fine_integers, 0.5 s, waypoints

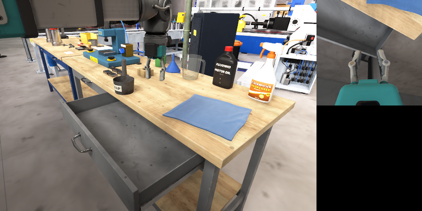R 224 -650 1098, 0 0 -100, -89 -46 0, 36. Camera -212 -296 1277, 68 -58 -45, -64 -77 2
22417,-65005,109790,26854,-16293,79,3579

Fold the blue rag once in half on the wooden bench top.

22783,-65171,109765,24775,-19295,86,3581
